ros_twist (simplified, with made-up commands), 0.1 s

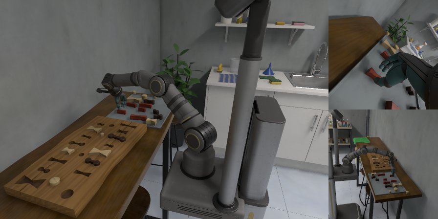R 549 -282 49, 0 0 -100, -6 -100 0, 26, tips 12 20 104, 20 59 105, 5 59 105. Base. Camera 1 746 580, 24 -87 -43, -96 -27 1

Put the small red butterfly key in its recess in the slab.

twist: {linear: {x: 0.007, y: 0.009, z: -0.103}, angular: {x: 0.00, y: 0.00, z: 0.00}}
gripper: {position: 0.021}
thumb: {thumb_x: -0.001, thumb_y: 0.048, thumb_z: -0.001}
index: {index_x: -0.001, index_y: -0.036, index_z: -0.001}
middle: {middle_x: 0.000, middle_y: -0.046, middle_z: -0.001}
cmd_vel: {linear: {x: 0.000, y: 0.000}, angular: {z: 0.00}}
